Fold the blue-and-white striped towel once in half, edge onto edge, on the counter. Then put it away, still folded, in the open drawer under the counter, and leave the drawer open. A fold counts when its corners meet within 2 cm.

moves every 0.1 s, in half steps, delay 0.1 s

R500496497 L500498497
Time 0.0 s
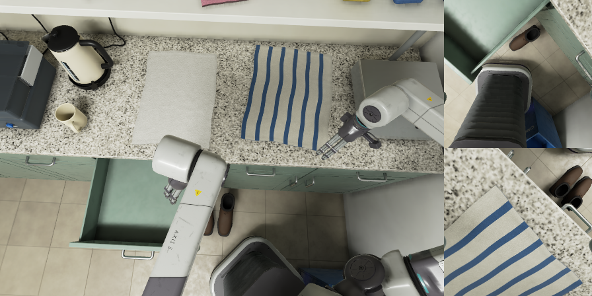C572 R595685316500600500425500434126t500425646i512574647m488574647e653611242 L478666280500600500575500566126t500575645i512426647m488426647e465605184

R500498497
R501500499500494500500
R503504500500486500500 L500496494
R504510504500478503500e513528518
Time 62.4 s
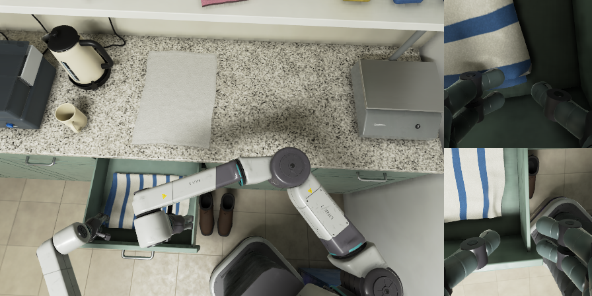C572 R463712254511599510599490494032t500475645i512524647m488524647e544654284 L375761251492598516461511409023t500521646i512480647m488480646e419693156

hold
L501516499
L500536500
L500538500
L501530501
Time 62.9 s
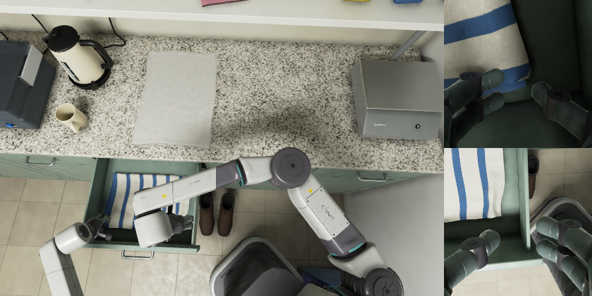C572 R463712254511599510599490494032t500475645i512524647m488524647e544654284 L375766251492598515461511409023t500521646i512480647m488480646e421695158

L503524500
L503518497
L503508497
hold
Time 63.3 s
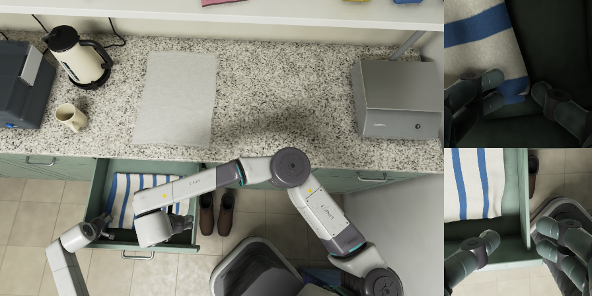C572 R463712254511599510599490494032t500475645i512524647m488524647e544654284 L374772251492598516461511409024t500521646i512480647m488480646e422696159

hold
L504498501499500501500t500495500i500505500m500504500
L504496504496500501500
L506496506494500503500t500495500m500504500
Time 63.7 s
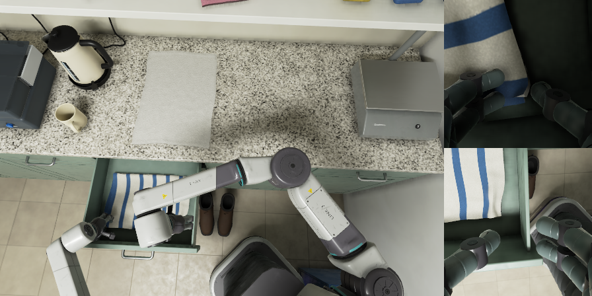C572 R463712254511599510599490494032t500475645i512524647m488524647e544654284 L375772252492599515460510409018t500518646i512482646m488483646e422695161

L506496506493500504500t500495500i500505500m500504500
L506496503493500504500t500495500i500504500m500504500
L506496503t500495500i500504500m500504500
L506498503t500495500i500504500m500504500
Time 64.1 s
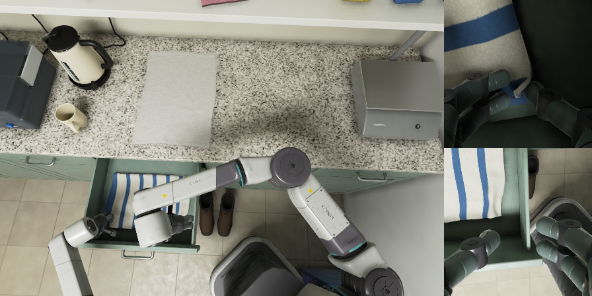C572 R463712254511599510599490494032t500475645i512524647m488524647e544654284 L375771253489599511460506408009t500513646i512486646m488487646e423694163

L504498501t500495500i500504501m500504501
L503496500t500495500i500504501m500504501
Lt500494500i500504500m500505500
Lt500494500i500506500m500506500
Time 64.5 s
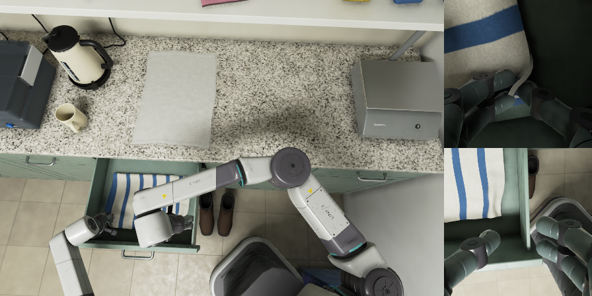C572 R463712254511599510599490494032t500475645i512524647m488524647e544654284 L376771254489599511460506408000t500508646i512490647m488491647e424694164

Lt500493499i500506499m500507499
Lt500498499i500502499m500508499
Lt500495498i500504499m500505498
Lt500491496i500507498m500507497
Lt500487495i500509497m500509496
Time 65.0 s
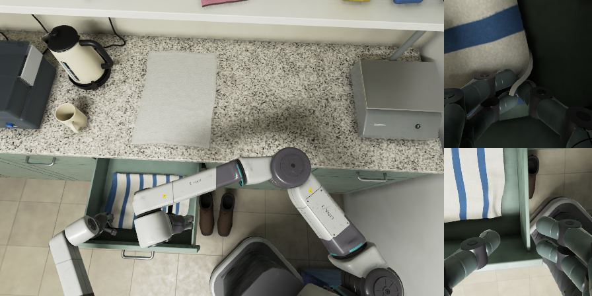C572 R463712254511599510599490494032t500475645i512524647m488524647e544654284 L376771254490599511460506408000t500507647i512490648m488493648e424694165

Lt500486494i500510496m500510495
L500490497
L499482499
L496480504
L493484507
